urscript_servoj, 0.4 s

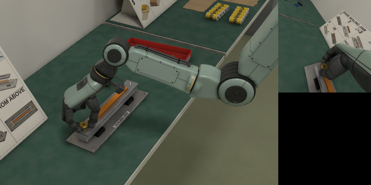R joints -35 19 89 15 -74 -24, 540 403 922, -1 0 -100, 52 86 0, 20, tips 20 36 149, 31 74 149, 9 75 150, -13 48 73. Torso joints 740. Camera -263 871 1737, 60 -52 -61, -68 -74 -4
servoj([-0.6070, 0.3321, 1.5547, 0.2610, -1.2974, -0.4130])
rq_move(211)
set_thumb([0.020, 0.036, 0.149])
set_index([0.031, 0.074, 0.149])
set_middle([0.009, 0.075, 0.150])
set_ring([-0.013, 0.048, 0.073])
set_torso([0.740])

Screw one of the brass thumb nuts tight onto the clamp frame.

servoj([-0.6680, 0.2966, 1.6059, 0.0622, -1.2577, -0.0985])
rq_move(244)
set_thumb([0.021, 0.044, 0.146])
set_index([0.030, 0.072, 0.149])
set_middle([0.008, 0.071, 0.148])
set_ring([-0.013, 0.050, 0.069])
